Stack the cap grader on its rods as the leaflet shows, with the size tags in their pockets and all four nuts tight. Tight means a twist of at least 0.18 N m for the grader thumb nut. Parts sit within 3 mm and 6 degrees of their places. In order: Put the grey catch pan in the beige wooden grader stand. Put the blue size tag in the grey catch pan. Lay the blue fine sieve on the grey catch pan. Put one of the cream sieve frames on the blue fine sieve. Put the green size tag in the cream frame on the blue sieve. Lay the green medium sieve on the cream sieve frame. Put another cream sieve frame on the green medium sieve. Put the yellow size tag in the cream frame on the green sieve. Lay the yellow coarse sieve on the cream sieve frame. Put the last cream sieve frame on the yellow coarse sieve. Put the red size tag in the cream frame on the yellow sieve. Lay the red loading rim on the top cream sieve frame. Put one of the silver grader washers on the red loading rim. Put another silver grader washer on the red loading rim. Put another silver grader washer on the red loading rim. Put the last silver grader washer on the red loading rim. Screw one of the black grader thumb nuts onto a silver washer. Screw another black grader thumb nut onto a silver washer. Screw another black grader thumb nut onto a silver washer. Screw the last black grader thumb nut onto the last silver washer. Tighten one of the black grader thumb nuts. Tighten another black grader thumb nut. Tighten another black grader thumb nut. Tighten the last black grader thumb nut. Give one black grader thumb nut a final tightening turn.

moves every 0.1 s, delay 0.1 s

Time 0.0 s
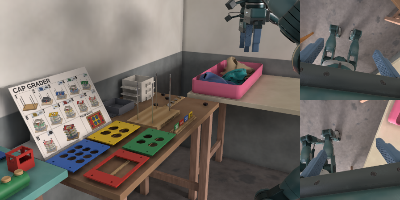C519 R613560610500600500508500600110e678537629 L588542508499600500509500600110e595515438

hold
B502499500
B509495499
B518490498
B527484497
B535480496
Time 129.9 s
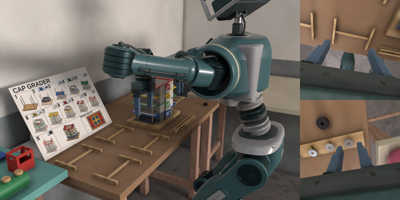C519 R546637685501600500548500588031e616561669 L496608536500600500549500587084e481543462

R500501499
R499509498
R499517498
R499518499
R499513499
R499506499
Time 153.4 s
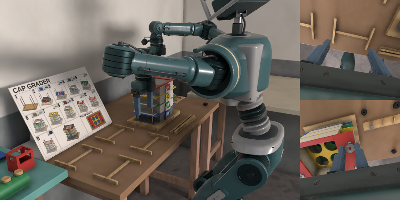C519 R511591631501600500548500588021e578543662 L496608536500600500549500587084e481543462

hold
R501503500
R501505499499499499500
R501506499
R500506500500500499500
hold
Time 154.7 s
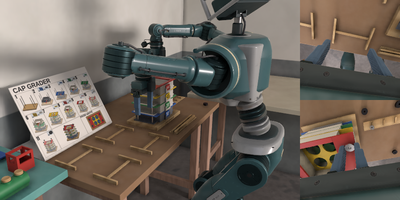C519 R511595631503600498547500588020e578545662 L496608536500600500549500587084e481543462

R500503500
hold
hold
hold
R500487501
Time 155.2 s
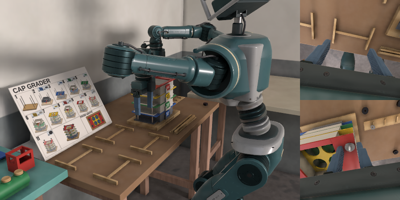C519 R511596631503600498547500588030e578546662 L496608536500600500549500587084e481543462

R503475504500500500504
R515475514500500501500
R528487526501500501500
R531510529501500501497
R525531525
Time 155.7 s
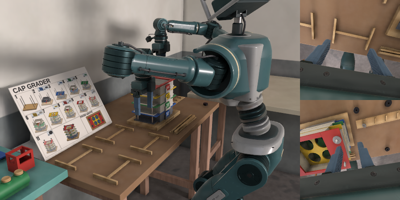C519 R519588639502600499547500588034e585544664 L496608536500600500549500587084e481543462

R518547517500500500500e523517507
R513554512
R510556509501500501500
R510556509
R510555510
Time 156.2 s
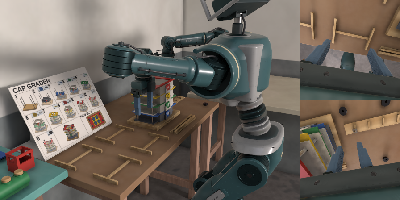C519 R527614646501600500547500588031e597553668 L496608536500600500549500587084e481543462

R510554509
R508544508
R505531506
R502516503
hold
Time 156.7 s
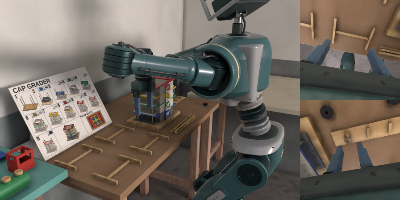C519 R531637650501600500547500588031e600563669 L496608536500600500549500587084e481543462

hold
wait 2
R503502507e505497501
R506505514e509496501
R508506517e511499501
R507507515
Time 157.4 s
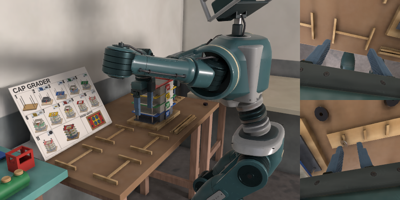C519 R532638654500600500547500588031e603562669 L496608536500600500549500587084e481543462

R504509509
R500510503
R498509497
R497505494
R496502493
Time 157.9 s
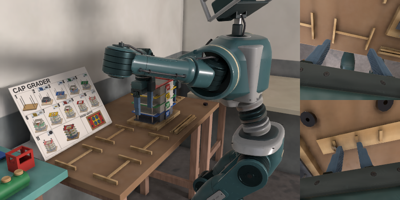C519 R533642657501600500547500588031e603563669 L496608536500600500549500587084e481543462

R496500493
R497494495
R499488497
R499490499
R500496500
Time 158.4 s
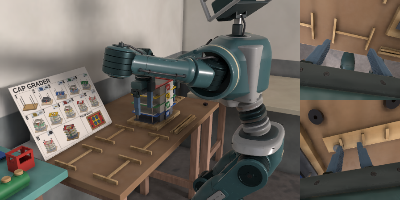C519 R532640654501600500547500588031e601563669 L496608536500600500549500587084e481543462

hold
hold
R499486500500521500500
R499473500500543500500
R499465499500554500500
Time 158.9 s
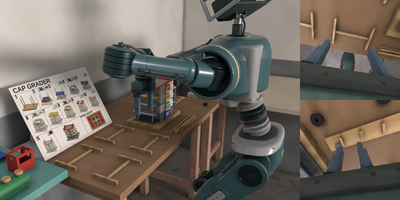C519 R531636654500600500564500577031e602562669 L496608536500600500549500587084e481543462

R500464499500557500500e505488500
R500463499500558500500e504486500
R500463499500558500500e503487500
R499463499500558500500e502489500
R499463499500558500500e499487499
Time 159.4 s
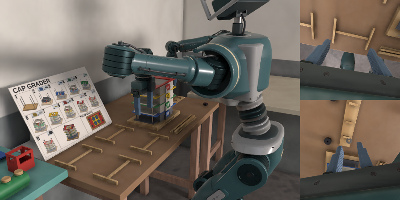C519 R531616653500600500599500485031e604556669 L496608536500600500549500587084e481543462

R500463500500558500500
R499466499500558500500
R496479494500558500500
R493497488499558500500
R493516490499558500500e490500499
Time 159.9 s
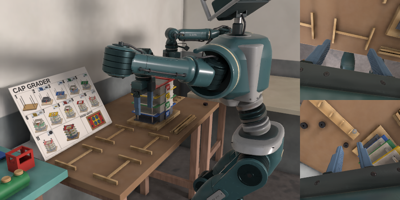C519 R530601651499600500537501407031e604551669 L496608536500600500549500587084e481543462

R496530494500558500500
R499536497500558500500
R499538497500558500500
R498538497500558500500
R498537498500558500500e494510500
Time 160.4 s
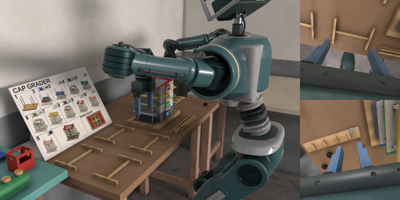C519 R528617648500600500438500422031e600554669 L496608536500600500549500587084e481543462

R499536498500558500500e494510500
R499535497500557500500e494511499
R499533497500551500500e493512499
R499527498500542501500
R500515499500526501500
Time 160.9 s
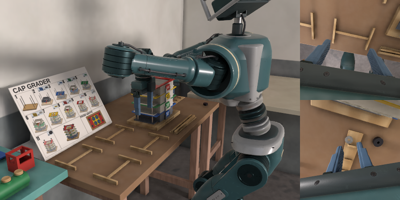C519 R527636647500600500400500508031e597560668 L496608536500600500549500587084e481543462

R500505499
hold
hold
R501509500
R502517500
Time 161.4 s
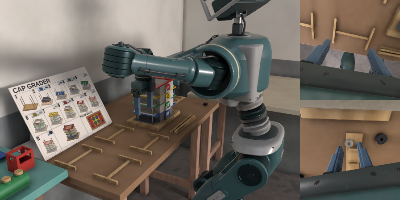C519 R527638647500600500403500523031e597562668 L496608536500600500549500587084e481543462

R502518501
R500512500
R500506500
hold
hold
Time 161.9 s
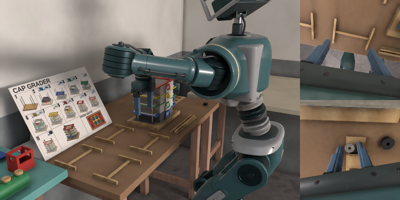C519 R528645647500600500403500523031e596565668 L496608536500600500549500587084e481543462

R500501500500500499486
hold
hold
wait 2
R501501500500500500496
hold
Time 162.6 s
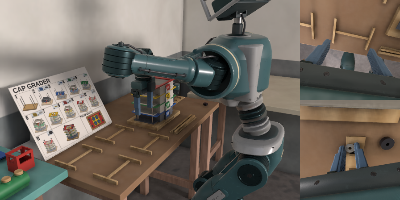C519 R527645647500600500403500523020e595565668 L496608536500600500549500587084e481543462

hold
hold
R500489500
R500476500
R499461500
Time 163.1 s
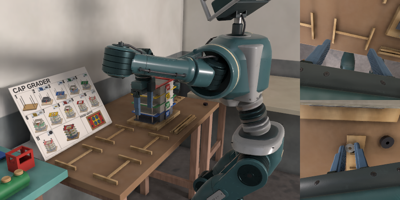C519 R528642647500600500403500523020e596565668 L496608536500600500549500587084e481543462

R499453500
R499448501e506479501 Le500500501
R500447500
R500446500
R500446499
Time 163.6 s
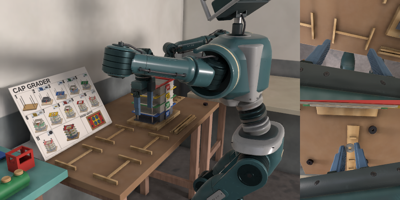C519 R528617647500600500403500523020e599556669 L496608536500600500549500587084e481543462

R499446495
R499449488
R499460474e489481496
R500472460e484482495
R500483452
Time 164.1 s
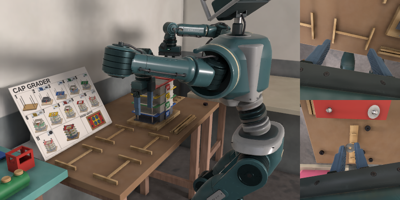C519 R527591637500600501403500523020e596545667 L496608536500600500549500587084e481543462

R499492453
R499502465
R499508480
R500507492
hold
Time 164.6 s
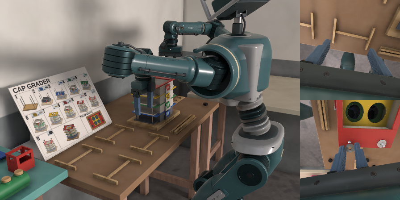C519 R527591622500600501403500523020e588543665 L496608536500600500549500587084e481543462

hold
R500503500
R500505501499500500500
R500507501
R500507501
R500505500
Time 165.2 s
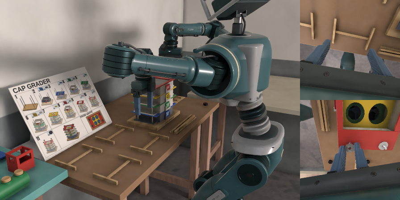C519 R527593622500600499403500523020e589544665 L496608536500600500549500587084e481543462

hold
hold
R500502500
R500505500
R500507500
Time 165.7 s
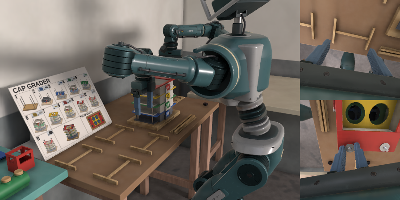C519 R527595622500600500403501523020e589544665 L496608536500600500549500587084e481543462

R500506500500500500515
R500503500500500500510
hold
hold
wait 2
R500488501500499500500
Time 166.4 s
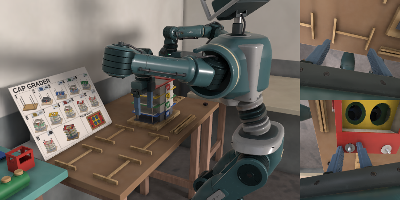C519 R527596622500600500403500523030e588545665 L496608536500600500549500587084e481543462

R500478506500494500500
R499482522500476501500
R499496538500458500506
R497510543500448500500e516511505
R494519540501445500500e509511503
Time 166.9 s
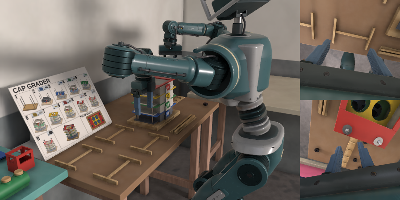C519 R527591632500600499402500482036e592545666 L496608536500600500549500587084e481543462

R491530533501444500500e505515503
R489538527501444500500e499517502
R488543523500444501500e496517501
R486544519500444501500e493516500
R484546515500444501500
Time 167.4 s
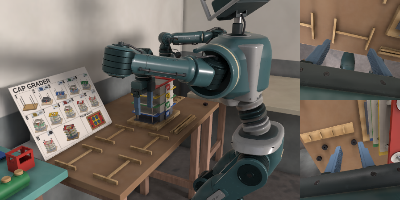C519 R521611648500600500472500404036e593555668 L496608536500600500549500587084e481543462

R482546511500444501500
R481547507500444501500
R481546504501446501500
R484539502501456501500
R488528500500468501500
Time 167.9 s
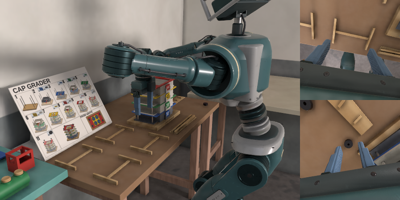C519 R513633652500600500556500417036e586563666 L496608536500600500549500587084e481543462

R493515500500482501500
R497505499
hold
hold
hold
hold
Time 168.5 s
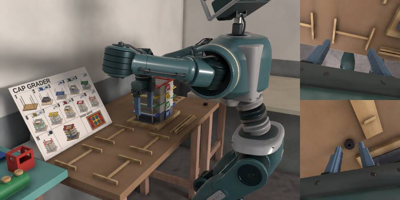C519 R510638652499600500573500431036e582566665 L496608536500600500549500587084e481543462

R499506500
R497512500
R498515500
R499513500
R500509500
R500506500
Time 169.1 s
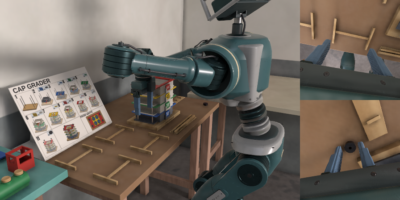C519 R510643652499600500573500431036e581569664 L496608536500600500549500587084e481543462

R500504500
hold
hold
R500499500500500499483
Re499496500
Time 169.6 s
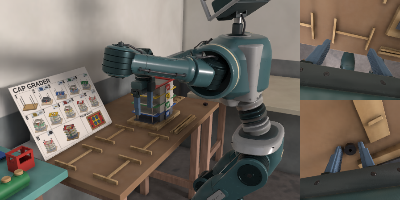C519 R510645652499600500573500431036e581569664 L496608536500600500549500587084e481543462

R500500500500500500500
hold
hold
hold
R500488500500498500494
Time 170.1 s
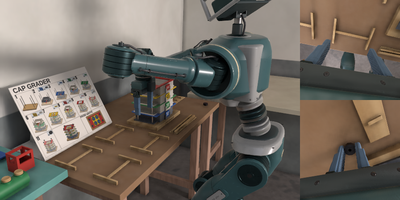C519 R510645652500600500573500431024e580568664 L496608536500600500549500587084e481543462

R500475500500494500500
R499459500500485500500
R500451500500477500500
R500445500500472500500
R500444500500471499500
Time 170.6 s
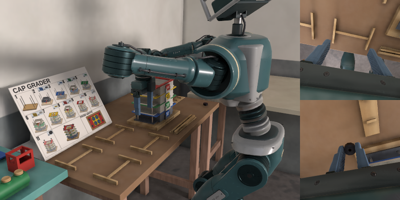C519 R510627652499600500587501451023e583562665 L496608536500600500549500587084e481543462

R499443500500470499500
R499443499500470499500e498475498
R500443499500470500500
R500443499500471500500
R500444500500471500500
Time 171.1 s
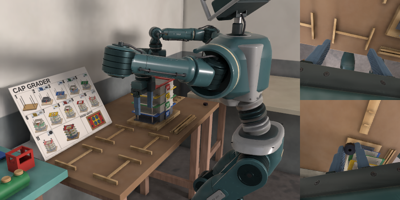C519 R510597652500600500600500504023e583550665 L496608536500600500549500587084e481543462

R500445499500470499500
R500446495500468499500e493476492
R500448487500465500500e494468489
R499455474500462500500e494464486
R497465461500461500500e491467484
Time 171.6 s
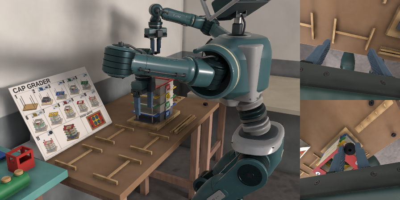C519 R510567647500600500577500564023e580534660 L496608536500600500549500587084e481543462

R496479451500464499500e488474484
R496491446500467500500e485484486
R496498444500469500500
R496500444499470500500
R496502444499470500500
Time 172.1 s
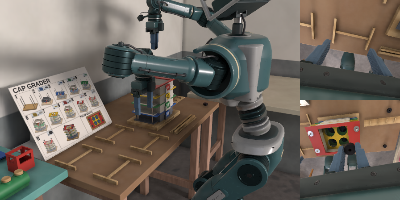C519 R508561619500600500526500597023e572526652 L496608536500600500549500587084e481543462

R497505444499470500500
R497512446500468500500
R496521450500467500500e475505483
R496533457500468500500e477511487
R498542465499469500500e479518491
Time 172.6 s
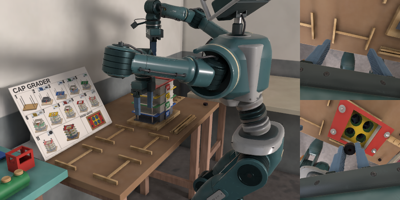C519 R506570592500600501469499595023e559528643 L496608536500600500549500587084e481543462

R499545471499471500500e480524493
R499542477500475500500e482528495
R499534485500483500500e487523497
R499524492500491500500
R500512498
